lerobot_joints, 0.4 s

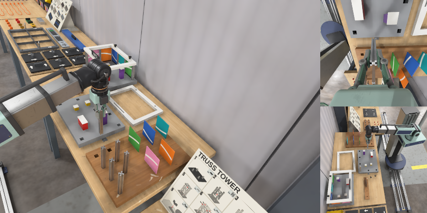R joints 91 101 96 90 0 -101 -81, 33 -634 146, 0 0 -100, -19 -98 0, 15. Torso joints 604. Base. Camera -575 -185 805, 44 -66 -61, -75 -64 15
{"j1.pos": 91.5, "j2.pos": 101.2, "j3.pos": 96.5, "j4.pos": 90.2, "j5.pos": -0.1, "j6.pos": -101.3, "j7.pos": -80.5, "grip.pos": 16, "t1.pos": 603.6, "forward.pos": 0.0, "left.pos": 0.0, "turn_left.pos": 0.0}

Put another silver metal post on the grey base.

{"j1.pos": 81.9, "j2.pos": 101.4, "j3.pos": 113.8, "j4.pos": 107.7, "j5.pos": 0.2, "j6.pos": -101.4, "j7.pos": -70.9, "grip.pos": 9, "t1.pos": 603.6, "forward.pos": -0.1, "left.pos": 0.0, "turn_left.pos": 0.0}
